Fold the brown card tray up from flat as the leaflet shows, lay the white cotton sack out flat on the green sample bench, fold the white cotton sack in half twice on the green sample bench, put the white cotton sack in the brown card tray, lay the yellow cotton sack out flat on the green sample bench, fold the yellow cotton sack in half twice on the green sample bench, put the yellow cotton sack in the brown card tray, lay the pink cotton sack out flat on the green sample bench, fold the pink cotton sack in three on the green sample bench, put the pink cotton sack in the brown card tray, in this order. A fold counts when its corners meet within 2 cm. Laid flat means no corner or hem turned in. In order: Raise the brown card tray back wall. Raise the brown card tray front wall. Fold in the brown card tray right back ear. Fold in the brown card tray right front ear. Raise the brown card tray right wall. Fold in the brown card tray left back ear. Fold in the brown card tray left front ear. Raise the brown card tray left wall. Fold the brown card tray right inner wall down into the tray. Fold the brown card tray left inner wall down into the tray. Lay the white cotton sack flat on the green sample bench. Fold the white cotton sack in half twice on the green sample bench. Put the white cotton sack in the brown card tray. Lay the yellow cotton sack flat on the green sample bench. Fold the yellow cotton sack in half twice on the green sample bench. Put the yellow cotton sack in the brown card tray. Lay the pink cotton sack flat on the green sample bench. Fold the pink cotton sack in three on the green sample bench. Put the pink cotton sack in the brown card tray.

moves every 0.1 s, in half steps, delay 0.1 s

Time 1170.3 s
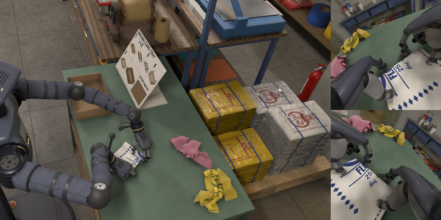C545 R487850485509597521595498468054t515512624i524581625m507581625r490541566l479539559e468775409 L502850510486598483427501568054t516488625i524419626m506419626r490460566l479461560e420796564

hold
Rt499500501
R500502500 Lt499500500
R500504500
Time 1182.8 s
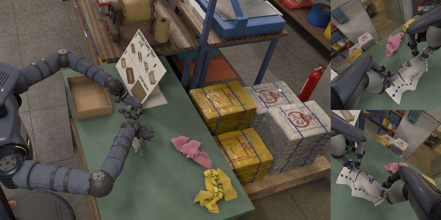C545 R503817515488597519584500554000t517535625i521551626m508550625r490542556l478541551e469764414 L492816544503598478401500484001t515464624i526450626m506446626r490457556l478458551e399772597

hold
hold
hold
hold
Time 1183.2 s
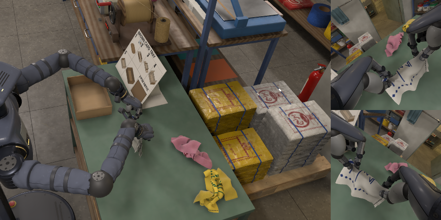C545 R503817515488597519584500554000t517535625i521551626m508550625r490542556l478541551e469764414 L492816544504598478401500484001t515464624i526450626m506446626r490457556l478458551e399772597

hold
hold
hold
hold
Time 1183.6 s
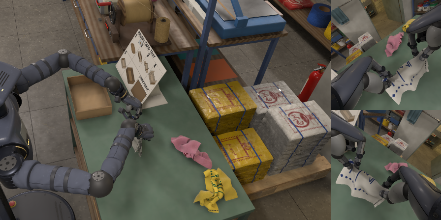C545 R503817515488597519584500554000t517535625i521551626m508550625r490542556l478541551e469764414 L492816544504598478401500484001t515464624i526450626m506446626r490457556l478458551e399772597

hold
hold
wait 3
R490508494499500498500 L489508497501500497500
R477518489501500497500e498500487 L478518491
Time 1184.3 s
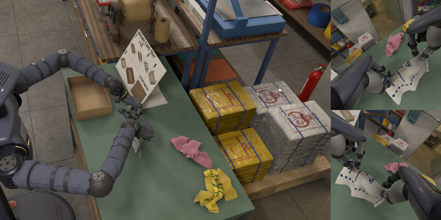C545 R503817515488597519584500554000t517535625i521551626m508550625r490542556l478541551e469764414 L492816544504598478401500484001t515464624i526450626m506446626r490457556l478458551e399772597

R463528485502500495500e496506475 L462528488502500495500
R454532481502500495500e495508473 L454532485502500495500
R452530480500500500500 L451530482500500500500
R454524481498500505500 L453524483498500505500
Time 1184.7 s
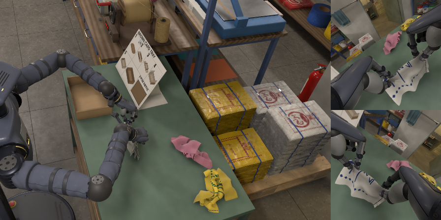C545 R496822513491598520584497554000t517535625i521551626m508550625r490542556l478541551e468765410 L486822541507598479401504484001t515464624i526450626m506446626r490457556l478458551e395775600

R456522480496500509500 L456520484498500510500
R456520480495500512500 L454520485497500511500
R455518482495500512500 L453520483495500512500e487496509
R455516482495500512500 L454518485496500513500e488496508
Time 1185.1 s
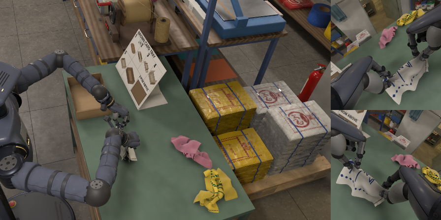C545 R486827509485597518584503554000t517535625i521551626m508550625r490542556l478541551e467766406 L476826537502597477401498484001t515464624i526450626m506446626r490457556l478458551e392777602

R465514484496500509500 L464512487497500511500
R476512488496500506500 L473510491497500508500
R487506493 L487506496
R496502497499500503500
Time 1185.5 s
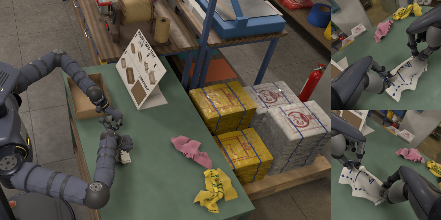C545 R478830506479597515584509554000t517535625i521551626m508550625r490542556l478541551e467767405 L467829534495597474402491485001t515464624i526450626m506446626r490457556l478458551e390777603

hold
hold
R501502497496500506500 L499502503499500507500
R502502499494500514500 L499502503496500513500
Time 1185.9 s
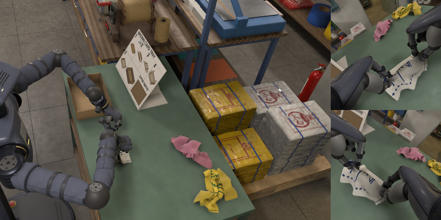C545 R478830506478596515584510554000t517535625i521551626m508550625r490542556l478541551e467767404 L467830534494596474402490485001t515464624i526450626m506446626r490457556l478458551e390777603

R502502499491500522500 L501502502493498522500
R502502499489500526500 L501502502489498528500
R502504499489500528500e505492522 L501502502488500529500
R502506499490500525500 L501506502490500525500
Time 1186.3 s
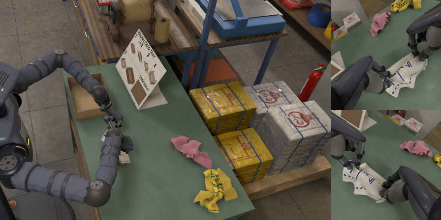C545 R477830505464593510581526553000t517535625i521551626m508550625r490542556l478541551e467767407 L466830534481593469404475485001t515464624i526450626m506446626r490457556l478458551e393776601

R503514501493498517500 L501516502495500516500
R503524501 L502524504497500508500
R504530500500500500500 L504530503500500500500
R504532500503500492500 L504532503504500494500e496506502
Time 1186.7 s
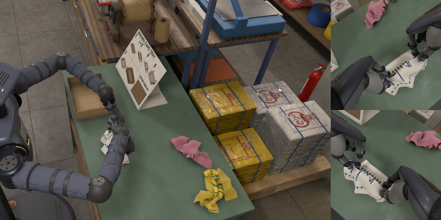C545 R477833505452588505576539552000t517535625i521551626m508550625r490542556l478541551e468768411 L466833534469588464408462487001t515464624i526450626m506446626r490457556l478458551e396778599

R504532500505500484500 L502534504506500486500
R501532497509500478500 L499532503510500479500
R499526498510500479500 L498526501510500479500
R499518498507500483500 L498518501507500483500
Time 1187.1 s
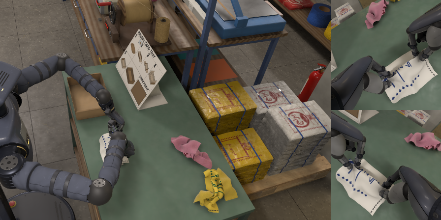C545 R478839506459591508579531553000t517535625i521551626m508550625r490542556l478541551e468771410 L467839534476591467406470486001t515464624i526450626m506446626r490457556l478458551e394780600

hold
L499504503501500497500
R502502499
hold
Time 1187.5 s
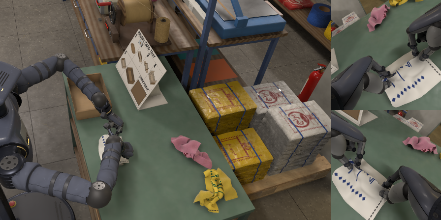C545 R478842506468594511582521554000t517535625i521551626m508550625r490542556l478541551e468772408 L467842534484594471403479485001t515464624i526450626m506446626r490457556l478458551e393782601

hold
R490490494 L489490497
R478480491499500503500 L476480492499500503500
R463470485497500504500 L462470488498500505500
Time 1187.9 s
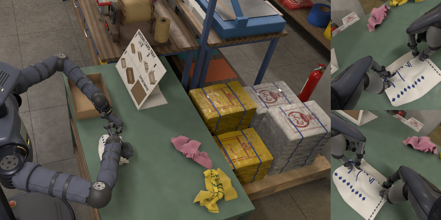C545 R477842505468594511582521554000t517535625i521551626m508550625r490542556l478541551e468772408 L467842534485594471403479485001t515464624i526450626m506446626r490457556l478458551e392782601

R452468480496500506500 L452468484498500505500
R445476476497500508500 L443476480497500508500
R440488475496500509500e493486481 L439488477497500511500e488486506
R437494474497500511500e494488488 L436494476497500511500
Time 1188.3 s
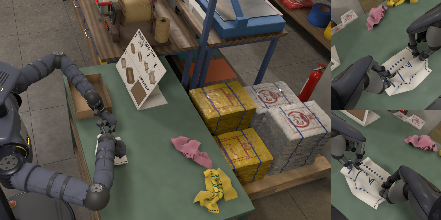C545 R467836502464593510581525553000t517535625i521551626m508550625r490542556l478541551e466769404 L457836530481593469404475485001t515464624i526450626m506446626r490457556l478458551e389779603

R437496474495500512500 L436496476497500511500
R435498475495500512500 L434500475496500513500
R435498475495500512500 L434500475496500513500
R437502474494498514500 L435502475496500513500
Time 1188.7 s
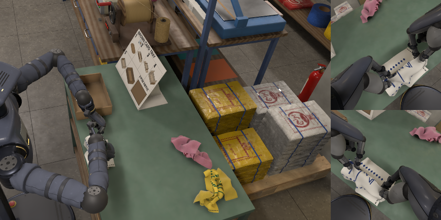C545 R453835496457590508579533552000t517535625i521551626m508550625r490542556l478541551e465768401 L443835525474590466407468486001t515464624i526450626m506446626r490457556l478458551e386778605

R437502474494498514500 L436502476495500516500
R435502475494500514500e497498495 L436502476495502516500e493500504
R438502475494500514500e498498496 L436502476494502514500e493498504
R449502479496500513500e497504495 L448502482495500512500
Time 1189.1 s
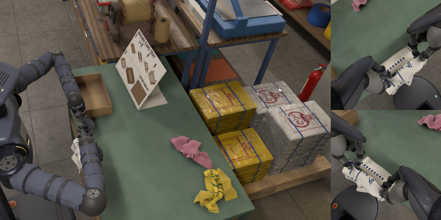C545 R441835491450586504576541551000t517535625i521551626m508550625r490542556l478541551e465768399 L430835520466586463410459487001t514464624i526450626m506446626r490457556l478458551e385779606

R463502485497500511500e499502494 L462502488497500511500
R480502492 L480502492
hold
L498500501
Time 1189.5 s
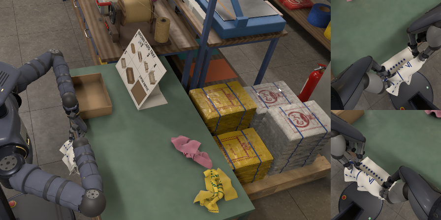C545 R431835488443582502572549549000t517535625i521551626m508550625r490542556l478541551e464768398 L420835516459582461413452489001t514464624i526450626m506446626r490457556l478458551e384780606

hold
hold
hold
hold
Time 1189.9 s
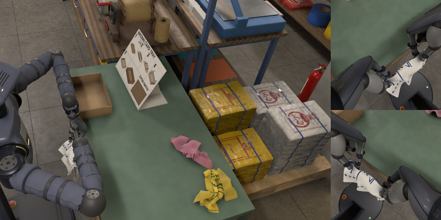C545 R431835488443582502572549549000t517535625i521551626m508550625r490542556l478541551e464768398 L420835516459582461413451489001t515464624i526450626m506446626r490457556l478458551e384780606

hold
hold
hold
hold
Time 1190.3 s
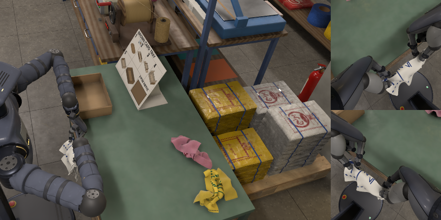C545 R431836488443582502572549549000t517535625i521551626m508550625r490542556l478541551e464768398 L420835516459582461413451489001t515464624i526450626m506446626r490457556l478458551e384780606

hold
hold
hold
hold
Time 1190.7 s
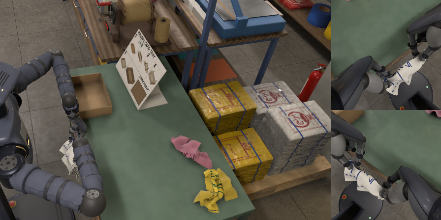C545 R431836488443582502572549549000t517535625i521551626m508550625r490542556l478541551e464768398 L420835516459582461413451489001t515464624i526450626m506446626r490457556l478458551e384780606

hold
hold
hold
hold
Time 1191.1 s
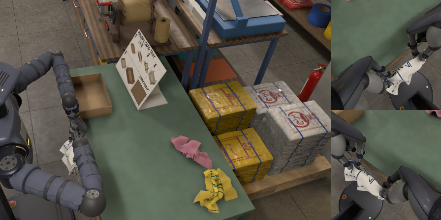C545 R431836488443582502572549549000t517535625i521551626m508550625r490542556l478541551e464768398 L420835516459582461413451489001t515464624i526450626m506446626r490457556l478458551e384780606

hold
hold
hold
hold
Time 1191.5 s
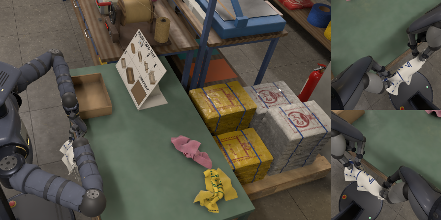C545 R431836488443582502572549549000t517535625i521551626m508550625r490542556l478541551e464768398 L420835516459582461413451489001t515464624i526450626m506446626r490457556l478458551e384780606

hold
hold
hold
hold
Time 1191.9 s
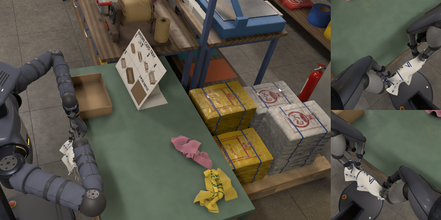C545 R431836488443582502572549549000t517535625i521551626m508550625r490542556l478541551e464768398 L420835516459582461413451489001t515464624i526450626m506446626r490457556l478458551e384780606

hold
hold
hold
hold
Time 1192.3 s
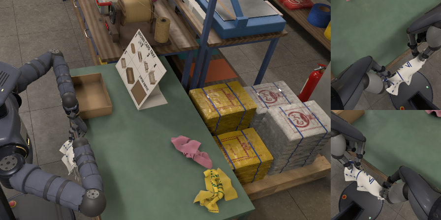C545 R431836488443582502572549549000t517535625i521551626m508550625r490542556l478541551e464768398 L420835516459582461413451489001t515464624i526450626m506446626r490457556l478458551e384780606

hold
hold
R500496500 L498498501
R502482499 L498482501
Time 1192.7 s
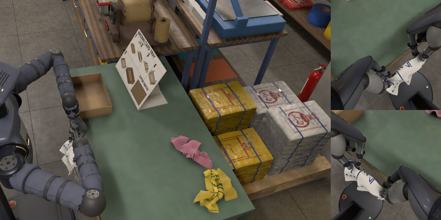C545 R431836488443582502572549549000t517535625i521551626m508550625r490542556l478541551e464768398 L420835516459582461413451489001t515464624i526450626m506446626r490457556l478458551e384780606

R503462501 L501462502
R505442502 L505442502502500499500
R513430504502498495500 L512432505503500496500
R533438512504498487500 L531438513505500488500
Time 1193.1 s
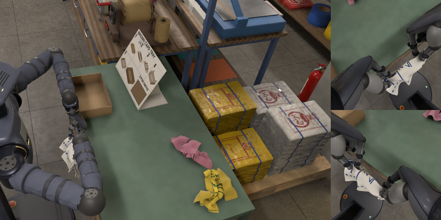C545 R431828488443582502572549549000t517535625i521551626m508550625r490542556l478541551e464765397 L421828516459583461413452489001t515464624i526450626m506446626r490457556l478458551e384776606

R553454520508500480500 L553454520508500480500
R567466526510500475500e496478502 L567466526510500475500e502476499
R573474528510500475500e498482501 L571474529511500474500e504480500
R573484528510500475500e501492506 L574484530511500474500e504492498
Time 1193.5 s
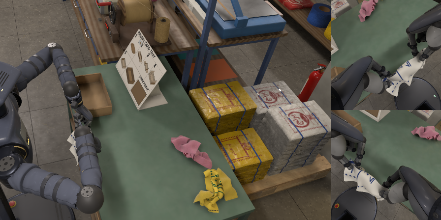C545 R442818492455589506578536552000t517535625i521551626m508550625r490542556l478541551e463759397 L431817520471589465408464486001t515464624i526450626m506446626r490457556l478458551e385769606

R575496529510500475500e504502507 L576494531510500475500e504500498
R578502530510500475500e505508509 L576502531508500476500e506506499
R578506530510500475500e505510511 L577506532510500475500e508508498
R578508530511500477500e506512512 L577508532511500477500
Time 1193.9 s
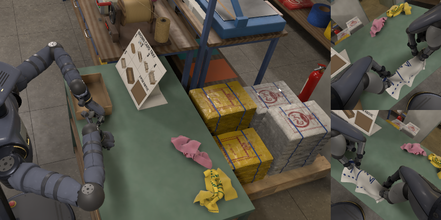C545 R459816498472595512582518554000t517535625i521551626m508550625r490542556l478541551e463758398 L448816527488595472403483485001t515464624i526450626m506446626r490457556l478458551e386769605

R575508529509500478500 L574508530509500478500
R564510524509500478500 L563510526509500478500
R547516517508500480500 L544516520508500480500
R513524503505500488500 L512524505504500487500
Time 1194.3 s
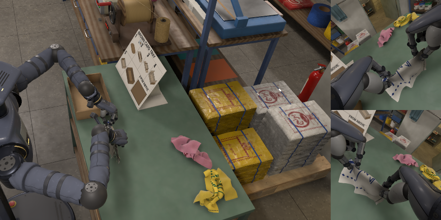C545 R475818504487597518584501555000t517535625i521551626m508550625r490542556l478541551e465761401 L464817533503598478401500484001t515464624i526450626m506446626r490457556l478458551e388771604

R480532492504500494500 L481532494
R463532485500500500500 L462532488
R457530482497500504500e498510496 L457532486500500504500
R455528482496500509500e499506494 L456528484498500510500
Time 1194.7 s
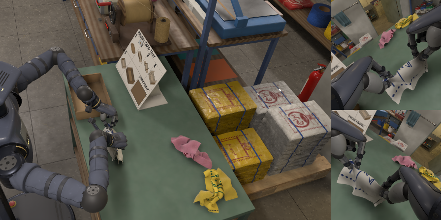C545 R473823504492598521584495555000t517535625i521551626m508550625r490542556l478541551e465765400 L462823532509598480401506484001t515464624i526450626m506446626r490457556l478458551e387776605

R457526482496500513500e498506492 L455526482496500513500
R456524480494500514500 L455524482494500514500
R454522481494500514500 L453524483495500516500
R452520482493500517500 L453520483493500517500
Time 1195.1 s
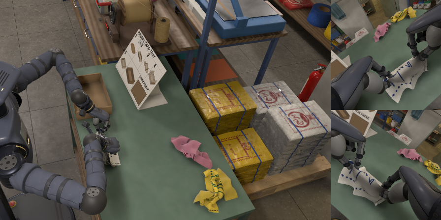C545 R463829500484597518584504554000t517535625i521551626m508550625r490542556l478541551e465767399 L453829529501597477401497484001t515464624i526450626m506446626r490457556l478458551e385778606

R452518482492500520500 L453518483492500520500e498496501
R452518482490500521500e501498497 L453518483493500522500
R456516480492500520500 L453516483492500520500
R463512485493500517500 L461514486493500517500
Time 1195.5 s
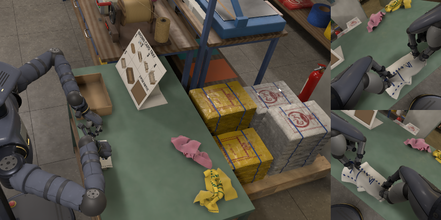C545 R453833496471595513583518554000t517535625i521551626m508550625r490542556l478541551e465768399 L442833525488595472403483485001t515464624i526450626m506446626r490457556l478458551e385778606

R472510489495500512500 L472510489496500513500
R486504494496500506500 L486506494
L495502498
hold
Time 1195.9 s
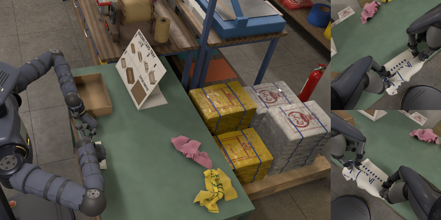C545 R446835493463592509581527553000t517535625i521551626m508550625r490542556l478541551e465769399 L436835522479593468405474485001t515464624i526450626m506446626r490457556l478458551e385779606

hold
R495500498499498503500 L495500498499500503500
R488502495 L489502497498500505500
R482502491498500505500 L481502494498500505500
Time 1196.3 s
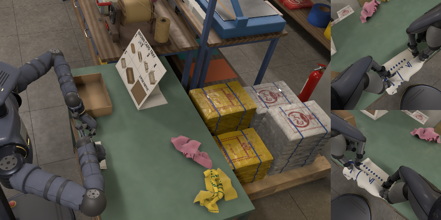C545 R446835493462592509580528553000t517535625i521551626m508550625r490542556l478541551e465769399 L435835522479592468405473485001t514464624i526450626m506446626r490457556l478458551e384779606

R477502489497500508500 L473502491497500508500
R472502489496500509500 L472502489497500511500
R472502489496500509500 L473502491496500509500
R474502489496500509500 L472504489497500508500
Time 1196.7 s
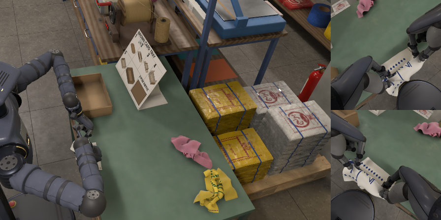C545 R440836491457590507579534552000t517535625i521551626m508550625r490542556l478541551e465769398 L429835520473590466407467486001t514464624i526450626m506446626r490457556l478458551e384780606

R474502489497500508500 L472504489497500508500
R479502490497500508500 L478502491497502508500
R485500492e499496498 L484500495
R491500496499500503500e499492503 L492500497499500503500
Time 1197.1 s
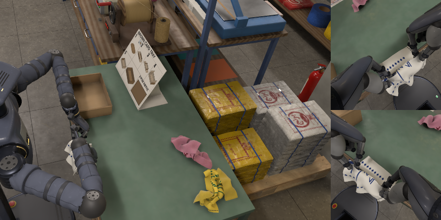C545 R435836489452588505577539551000t517535625i521551626m508550625r490542556l478541551e464770398 L424836518469588464408462487001t515464624i526450626m506446626r490457556l478458551e384780606

L497502499499500503500
hold
hold
hold
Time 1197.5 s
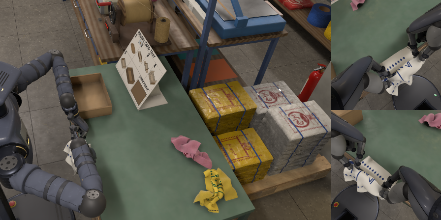C545 R434836489451587505576540551000t517535625i521551626m508550625r490542556l478541551e464769398 L423836517467587464409461487001t515464624i526450626m506446626r490457556l478458551e384781606

hold
hold
hold
hold
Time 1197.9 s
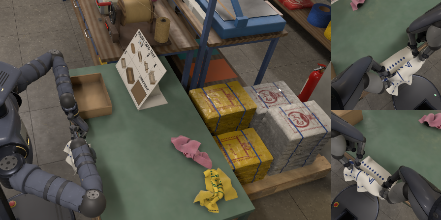C545 R434836489451587505576540551000t517535625i521551626m508550625r490542556l478541551e464769398 L423836517467587464409461487001t515464624i526450626m506446626r490457556l478458551e384781606

hold
hold
hold
hold
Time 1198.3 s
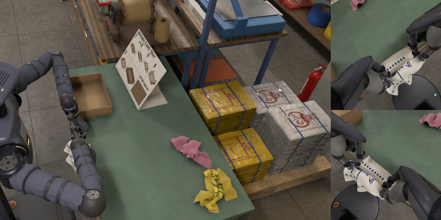C545 R434836489451587505576540551000t517535625i521551626m508550625r490542556l478541551e464769398 L423836517467587464409461487001t515464624i526450626m506446626r490457556l478458551e384781606

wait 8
R500496500 L498494501
R500492500499500503500 L498492501499500503500
R500496500
R503504501500500500500 L504504503502500499500
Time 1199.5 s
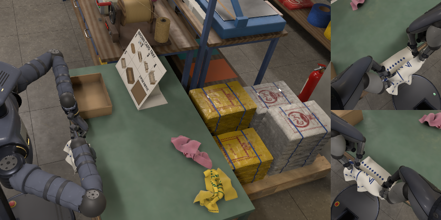C545 R434835489450587505576541551000t517535625i521551626m508550625r490542556l478541551e464769398 L423835517466587464409460487001t515464624i526450626m506446626r490457556l478458551e384780606

R508514503502498495500 L509516504503500496500
R516522505503498492500 L514522506504500494500
R527520509504500491500 L525520510504500491500
R535516511503500489500 L534516514503500489500
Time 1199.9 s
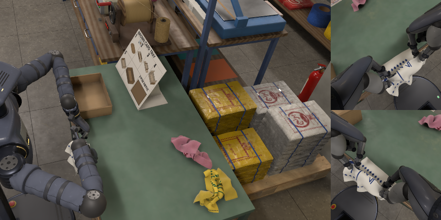C545 R436838490454588506577537552000t517535625i521551626m508550625r490542556l478541551e465770398 L425838518470589465408463487001t515464624i526450626m506446626r490457556l478458551e384782606

R540512513504500487500 L538514517504500487500
R539512516504500487500 L540512518504500487500e500500500
R542510517505500488500 L540510518505500488500
R544510516505500488500 L543510518505500488500
